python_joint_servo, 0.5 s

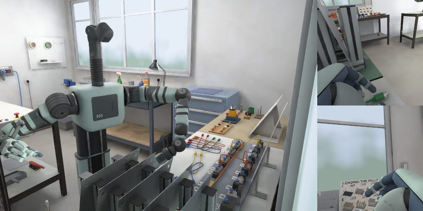R joints 147 124 58 121 37 -10 -53, 448 -388 320, 57 72 -41, 81 -38 46, 17, tips 13 19 105, 13 60 105, 5 37 62, -8 34 55. L joints 96 38 47 97 12 -44 -75, 368 77 64, -65 -23 -73, -31 95 -3, 12, tips 13 -22 104, 13 -56 105, 5 -36 62, -8 -34 56. Torso joints 790. Base. Camera 1168 -483 632, -75 61 -25, 63 78 -1
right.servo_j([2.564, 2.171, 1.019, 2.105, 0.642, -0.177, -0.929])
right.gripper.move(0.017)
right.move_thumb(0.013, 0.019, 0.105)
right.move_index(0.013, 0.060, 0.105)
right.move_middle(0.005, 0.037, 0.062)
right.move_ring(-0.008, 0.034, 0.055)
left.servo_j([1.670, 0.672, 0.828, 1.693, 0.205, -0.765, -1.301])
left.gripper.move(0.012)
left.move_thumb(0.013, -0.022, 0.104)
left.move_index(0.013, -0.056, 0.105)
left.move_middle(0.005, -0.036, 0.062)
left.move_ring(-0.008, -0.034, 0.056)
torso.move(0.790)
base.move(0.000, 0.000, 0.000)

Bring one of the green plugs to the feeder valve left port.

right.move_thumb(0.012, 0.019, 0.104)
right.move_middle(0.005, 0.036, 0.062)
right.move_ring(-0.008, 0.034, 0.054)
left.servo_j([1.546, 0.633, 0.796, 1.641, 0.135, -0.702, -1.351])
left.gripper.move(0.011)
left.move_thumb(0.012, -0.022, 0.104)
left.move_index(0.012, -0.057, 0.105)
left.move_ring(-0.008, -0.034, 0.055)
